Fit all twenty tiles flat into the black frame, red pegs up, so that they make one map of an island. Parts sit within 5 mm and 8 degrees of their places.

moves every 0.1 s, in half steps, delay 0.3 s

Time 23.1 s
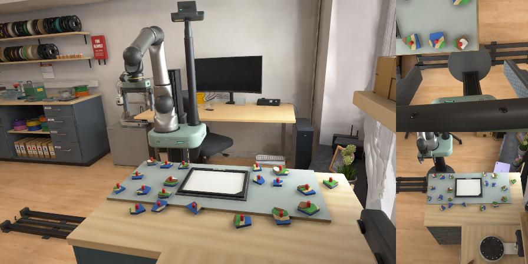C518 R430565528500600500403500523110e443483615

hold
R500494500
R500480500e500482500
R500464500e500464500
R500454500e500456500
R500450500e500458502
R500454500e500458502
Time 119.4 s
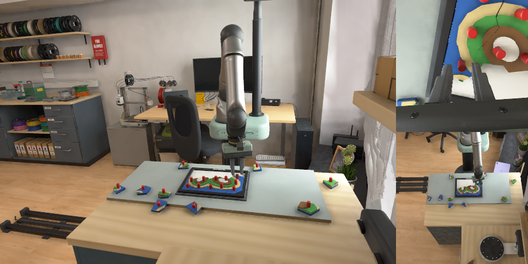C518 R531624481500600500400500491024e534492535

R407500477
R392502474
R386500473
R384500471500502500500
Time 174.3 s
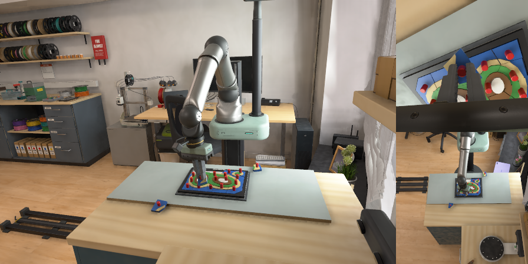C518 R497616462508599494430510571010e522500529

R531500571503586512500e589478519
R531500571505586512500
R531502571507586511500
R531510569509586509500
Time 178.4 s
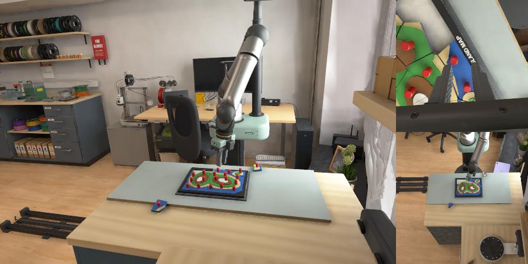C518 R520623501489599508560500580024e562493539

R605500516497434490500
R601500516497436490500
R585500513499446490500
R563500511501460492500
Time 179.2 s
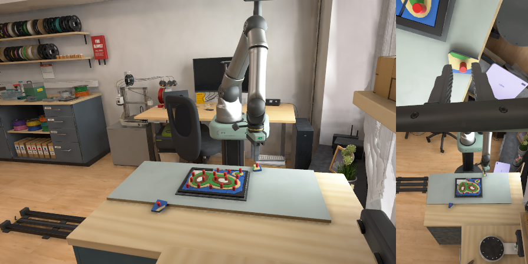C518 R556623507499600500485500599024e563485550

hold
hold
R500508500
R500518500
R500526500
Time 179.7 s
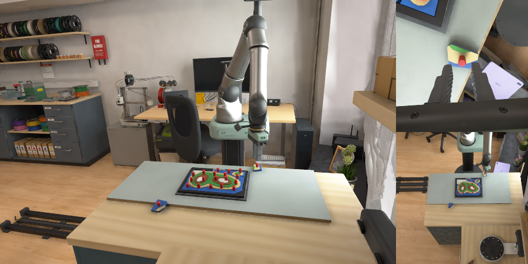C518 R557623507500600500483500598024e563485550

R500530500
R500528500
R500520500
R500510500
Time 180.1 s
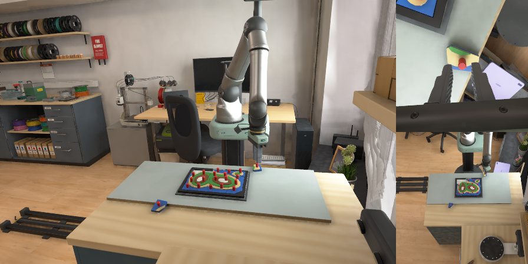C518 R557627507500600500483500599024e563488546

R500504500
R500502500
hold
R500500500500500500475
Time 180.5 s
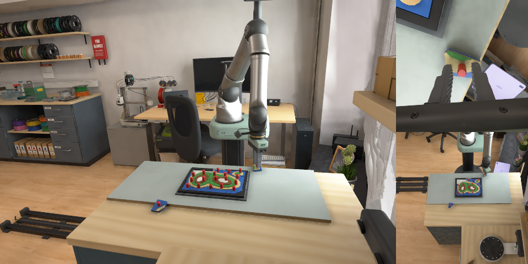C518 R557631507500600500483500599024e563489543

hold
hold
hold
hold
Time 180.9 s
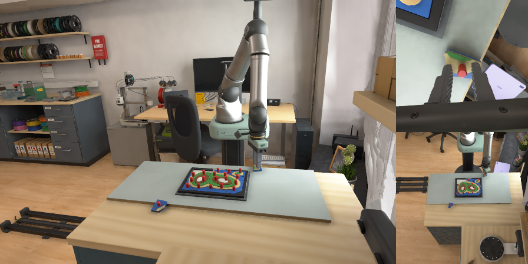C518 R557631507500600500483500599011e563490543

hold
R500488500
R498474500
R494458500500496500500
R486450499500488500500
R464456497500474500500
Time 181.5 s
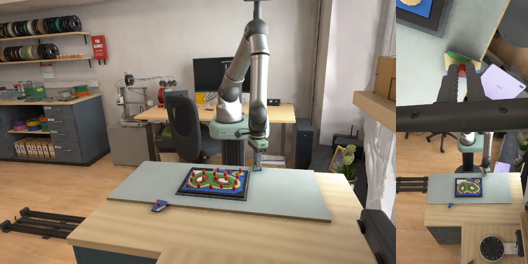C518 R557629507500600500483500598010e563488546

R440468495500458500500
R414482491500440500500
R396494492500426502500
R384500491500420502500
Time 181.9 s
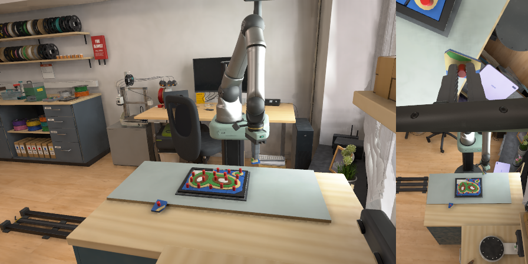C518 R551620507500600500468501595010e556482552

R380502491502416500500
R382506491502418500500
R390512490500422500500
R408520493500434500500
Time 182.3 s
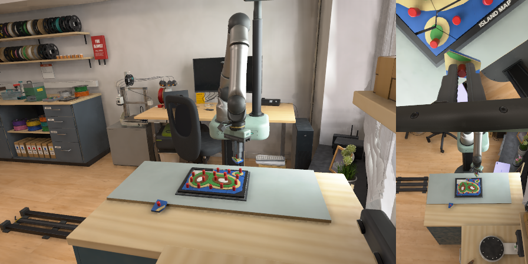C518 R528618504500600500423500563010e538482548

R428522495500448502500
R456520497498468502500
R480514498498484500500
R492508499
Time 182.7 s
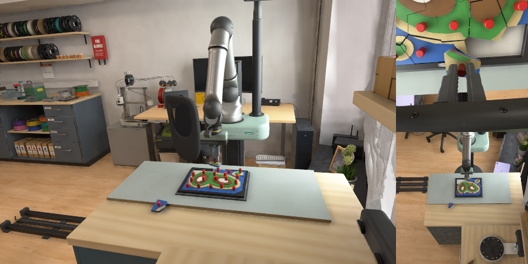C518 R506622502500600501401500514010e521486545

R496502500500498500500
R500500500
hold
hold
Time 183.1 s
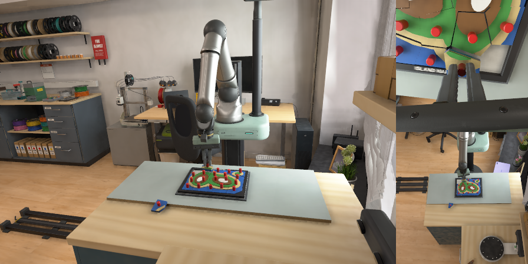C518 R501624502500600500400500502010e518487544

hold
R500502500500502500500
R500506498500504500500
R500512498
R500516500
R500516502
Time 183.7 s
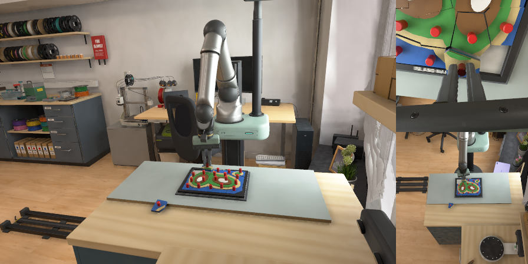C518 R501625502500600500400500503010e518488544

R500516500
R500512500
R502508500
R502506500
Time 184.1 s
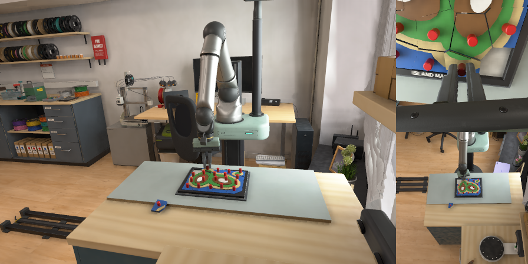C518 R501628502500600500400500504010e517490541

hold
hold
R502502500
R502496500
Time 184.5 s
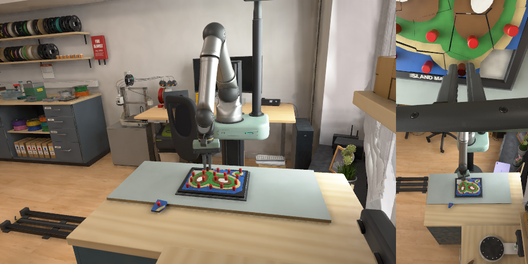C518 R501629502500600500400500504010e517490541

R502486500
R500478502
R500480500
R498484500
hold
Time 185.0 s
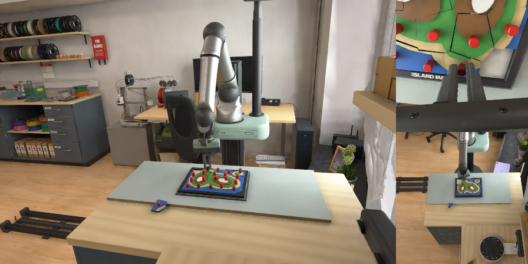C518 R502627502500600500400500504010e518488543

R500498500
hold
hold
R500494500
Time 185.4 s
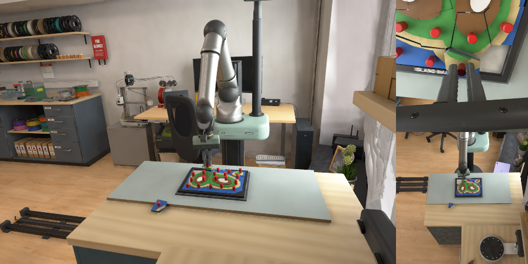C518 R502624502500600500400500504010e519487544

R496486500
R484480505
R467476510
R445480514
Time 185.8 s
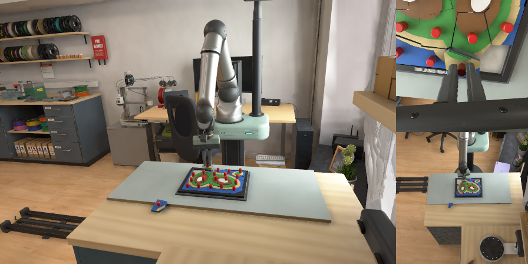C518 R502623502500600500400500504010e519487545

R424486518502502500500
R410502521
R406520523
R418536522
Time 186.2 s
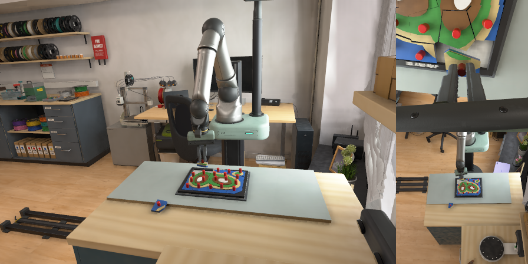C518 R492619504500600500400500504010e514485549

R437542517
R461536509
R480528504500502500500
R492520501
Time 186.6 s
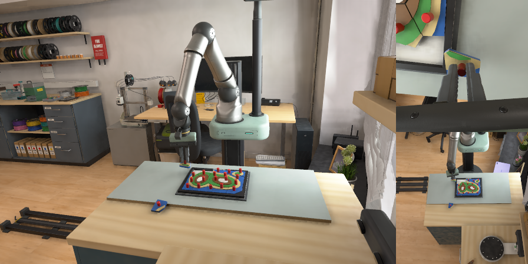C518 R474624509500600501400500505010e502491548

R498514500
R500510500
R502508500
hold
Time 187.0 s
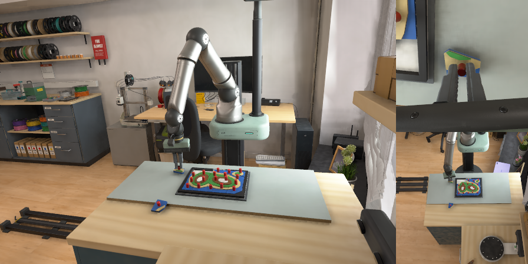C518 R469630510500600501400500505010e498494546

hold
R500506500502500500514
hold
hold
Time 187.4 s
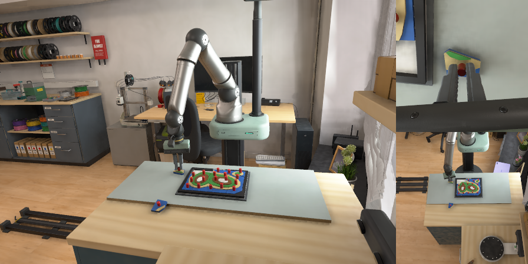C518 R469630510500600500400500505010e498494546

hold
R502490500
R500474500
R500466500
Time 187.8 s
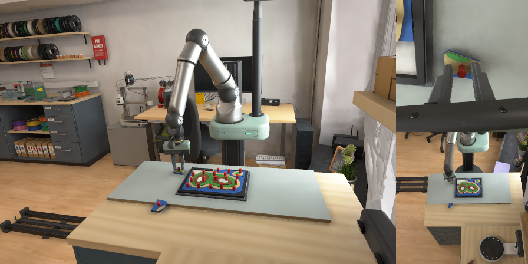C518 R469631510500600501400500505024e498495545

R500474500498498500500
R500482500
R500484500
R500486500
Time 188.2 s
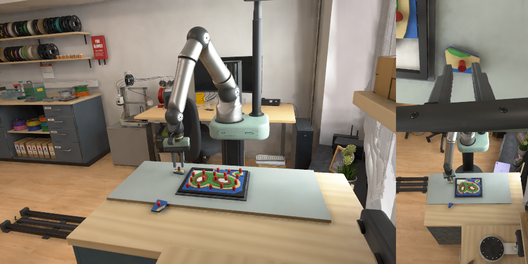C518 R470626509500600501400500505024e500491548

hold
hold
hold
R500508500
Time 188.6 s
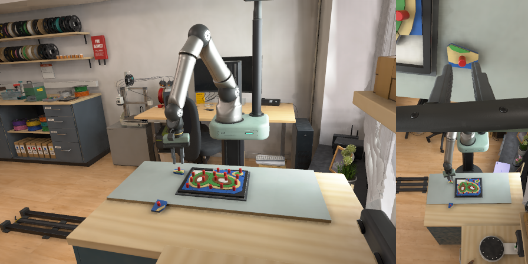C518 R470623510500600500400500505024e501490550

R500518498
R500528498
R500532498
R498526500
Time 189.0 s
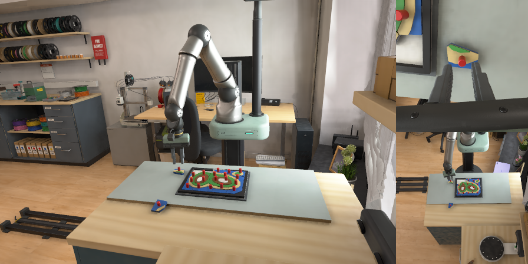C518 R470625510500600500400500505024e500491549

R500518500
R500512500
hold
hold
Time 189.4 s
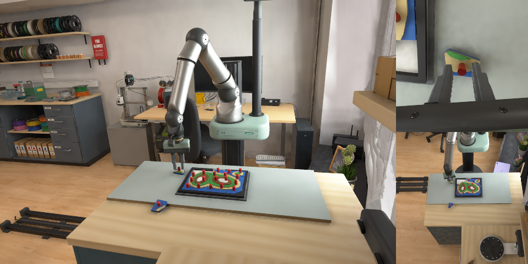C518 R469630509500600500400500505024e498494546

R500500500500500500475
hold
hold
hold
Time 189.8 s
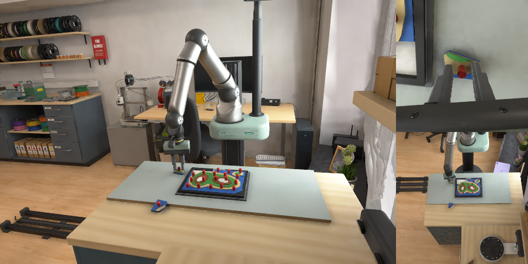C518 R469631509500600500400500505024e498495546

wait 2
R500486500
R502472500
R508458501
R516452497
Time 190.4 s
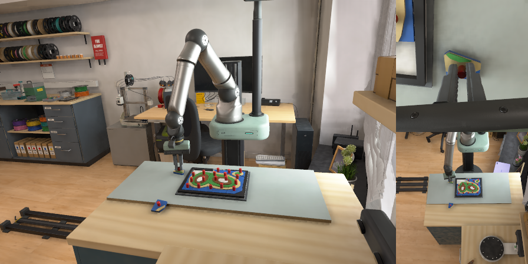C518 R469630509500600500400500505010e498494546

R539456489
R565470483500500500500
R590490477
R604506474
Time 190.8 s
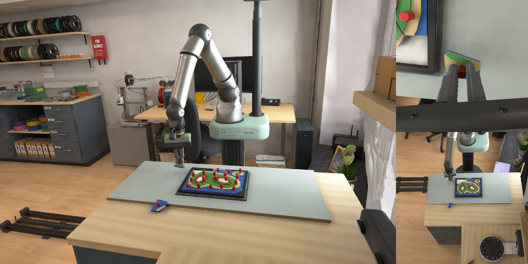C518 R474621508500600500400500505010e504488550

R596518477e552502472
R576522482
R547520490
R525516494
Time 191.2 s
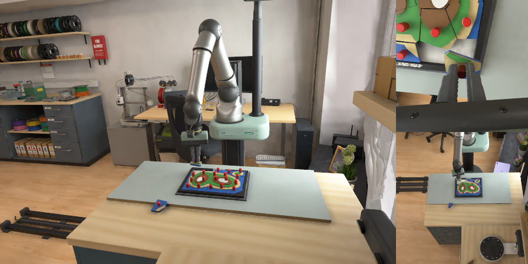C518 R494621503500600500400500504010e516486547

R510508497
hold
R500500500
hold
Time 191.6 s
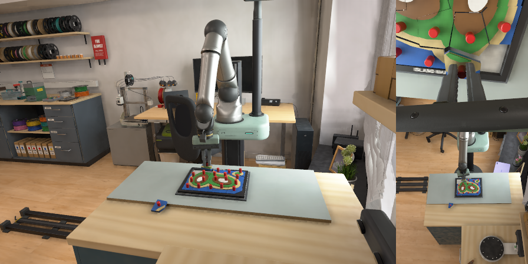C518 R501624502500600500400500505010e519487544

hold
R500502500
R500506500
R500512500
R500516500
R500518500
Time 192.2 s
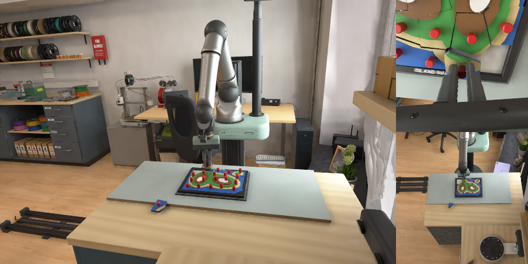C518 R502625502500600500400500505010e519488543

R500516500
R500512500
R500508500
R500506500
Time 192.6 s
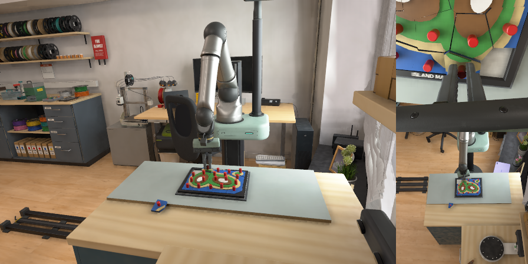C518 R502629502500600500400500505010e518490541

hold
hold
R500502500500500500514
hold
hold
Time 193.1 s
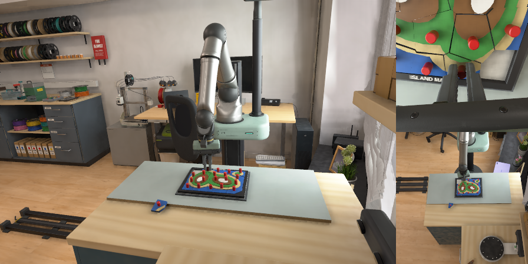C518 R502630502500600500400500505010e518491540

hold
R500494500
R500486500
R498478498
R494470494
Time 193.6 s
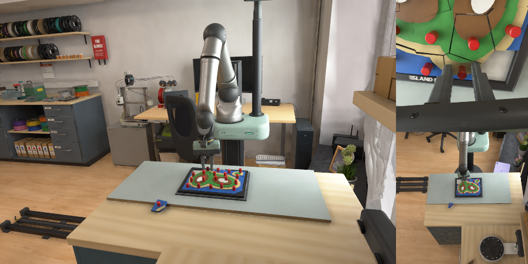C518 R502630502500600500400500505024e518491540

R485468481
R471472466502500498500
R454482446504498496500
R439494427
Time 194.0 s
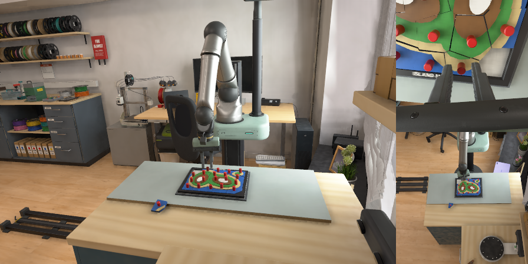C518 R501624501500600500400500505024e519488543

R430500416502498496500
R426500412504498496500
R422500412504498496500
R425502410504498498500
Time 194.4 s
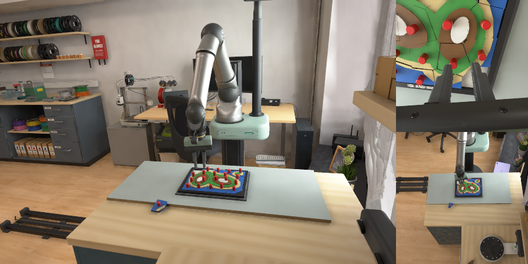C518 R490621487502600502400502503024e512495538

R423502410502498498500
R425500410502498496500
R428502416502498496500
R438506423502498498500
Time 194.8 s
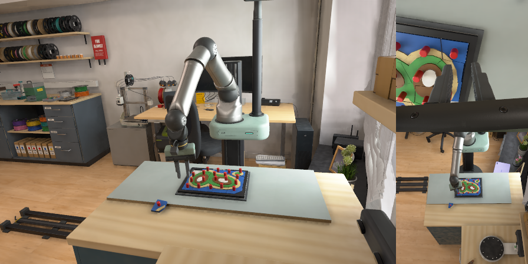C518 R473621468505600507400505502024e503511527

R449508436
R461512453500498500500
R476514472
R491512487
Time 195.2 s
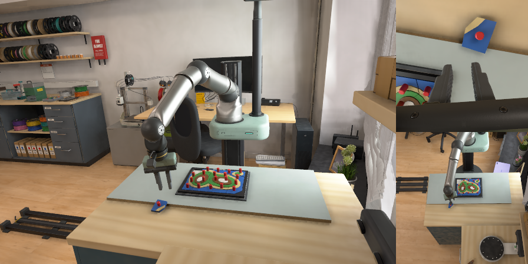C518 R459622450507599509400507501024e495536519

R498506496
hold
hold
hold
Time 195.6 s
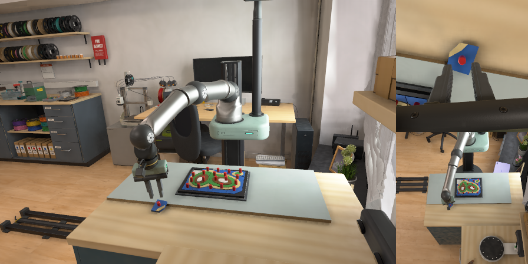C518 R455625445507599510400507500024e493547517

R500508500
R502520502498500498500
R502530502
R502530502
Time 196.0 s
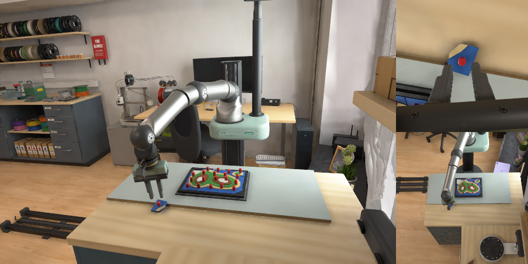C518 R455625445507599509400507500024e493547517

R502526502
R502520502
R500512502
R500506502
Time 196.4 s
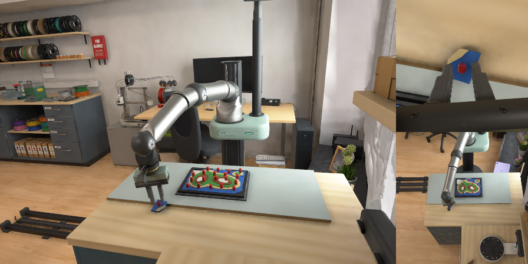C518 R455632446508599509400508500024e493549517

R500502500
R500500500500500500475
hold
hold
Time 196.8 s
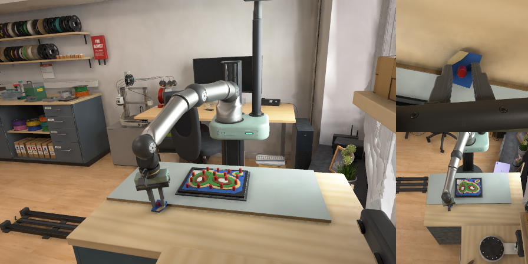C518 R455633446508599509400508500024e493550517

hold
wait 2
R500484500
R500466500
R500448500
